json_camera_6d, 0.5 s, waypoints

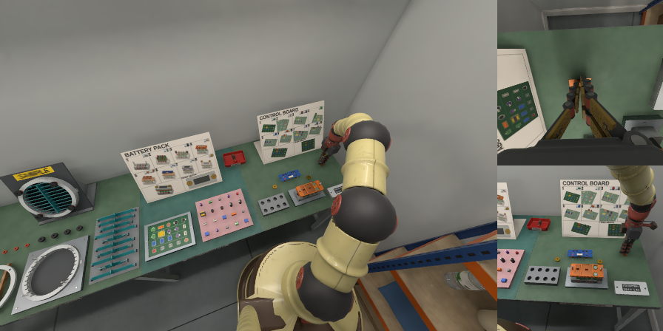R 449 -29 1116, 0 55 83, 32 79 -52, 1. Base. Camera 938, 0 -55 -83
{"arm": {"position": [0.449, -0.029, 1.116], "rotation": [0.946, -0.269, 0.179, 0.324, 0.788, -0.524], "gripper": 0.001}, "base": [0.000, 0.000, 0.000]}

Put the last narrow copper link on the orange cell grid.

{"arm": {"position": [0.440, -0.051, 1.055], "rotation": [0.946, -0.270, 0.178, 0.324, 0.788, -0.524], "gripper": 0.000}, "base": [0.000, 0.000, 0.000]}
